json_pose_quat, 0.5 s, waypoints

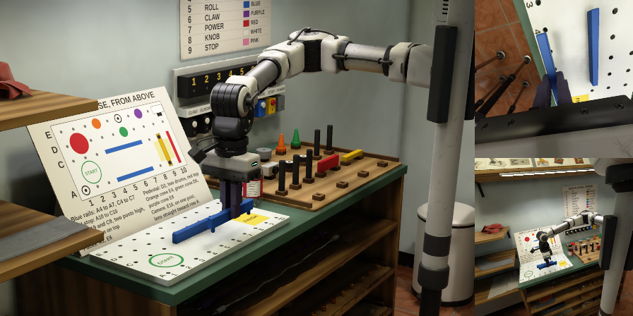R 369 467 79, -1 -1 -100, 90 43 -1, 11. Base. Camera -830 1109 568, 85 -46 -27, -48 -88 1
{"arm": {"position": [0.369, 0.467, 0.079], "rotation": [0.000, -0.533, -0.846, 0.005], "gripper": 0.011}, "base": [0.000, 0.000, 0.000]}

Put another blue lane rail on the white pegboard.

{"arm": {"position": [0.364, 0.479, 0.053], "rotation": [0.002, -0.533, -0.846, 0.002], "gripper": 0.000}}
